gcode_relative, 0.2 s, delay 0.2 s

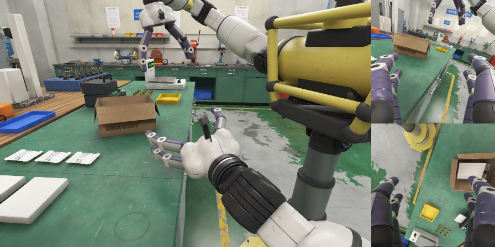R 500 -474 314, -21 0 -98, 98 3 -21, 202, tips 30 -117 235, 29 117 234, -29 117 235, -29 -117 235. L 521 -93 119, 7 -100 0, -97 -7 24, 202, tips 29 117 235, 29 -117 235, -29 -117 235, -29 116 234. Camera 698 477 376, -27 -89 -36, -96 29 1

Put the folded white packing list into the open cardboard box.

M2
